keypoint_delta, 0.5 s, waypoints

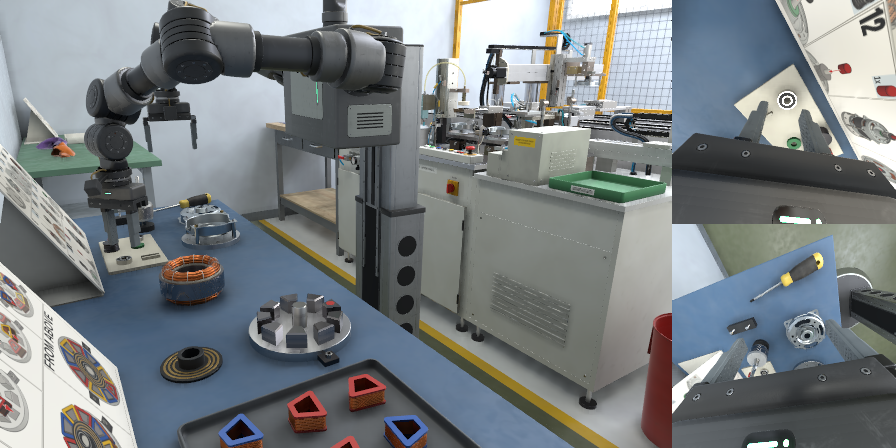R -468 190 1376, 0 100 0, 91 0 42, 110. L -454 330 965, 1 100 0, -96 1 27, 44. Base. Camera 390, 0 30 96, 100 1 0

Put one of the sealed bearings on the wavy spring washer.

R501500500 L496534498498499497498500500 B500500500
